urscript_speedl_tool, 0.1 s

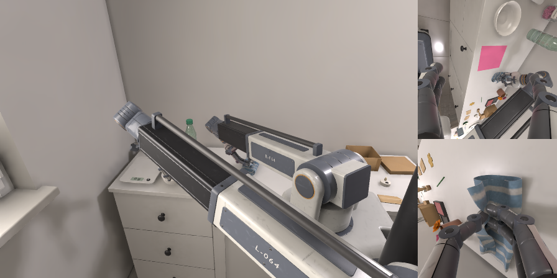R 161 638 991, 65 73 -20, -69 68 23, 0, tips 0 -7 147, 12 6 148, -12 6 148. L -154 439 728, 29 83 47, -8 -47 88, 126, tips 0 75 145, 12 -74 147, -12 -74 147. Camera 1478, -2 46 89, 100 5 0

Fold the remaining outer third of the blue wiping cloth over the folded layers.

speedl(in_tool([0.001, 0.005, -0.002, 0.07, 0.01, -0.01]), a=5) # right
rq_move(255) # right
set_thumb([0.000, 0.000, 0.000]) # right
set_index([0.000, 0.000, 0.000]) # right
set_middle([0.000, 0.000, 0.000]) # right
speedl(in_tool([0.000, 0.000, 0.000, 0.00, 0.00, 0.00]), a=5) # left
rq_move(0) # left
set_thumb([0.000, 0.000, 0.000]) # left
set_index([0.000, 0.000, 0.000]) # left
set_middle([0.000, 0.000, 0.000]) # left
